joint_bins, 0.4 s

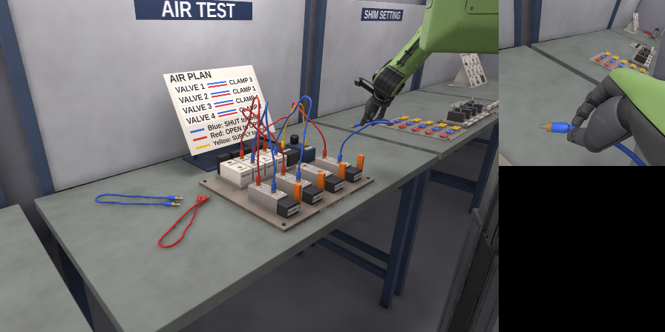R joints -62 74 123 -84 168, 204 -515 1042, 29 -21 -93, -20 -97 15, 0, tips 20 38 124, 21 57 126, 6 33 91, -11 41 110. Torso joints 937. Base. Camera 204 692 1361, 30 -87 -39, -94 -33 0

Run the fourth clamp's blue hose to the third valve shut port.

125 131 130 127 130 0 128 128 128 128 128 128 128 128 128 128 128 128 128 128 128 128
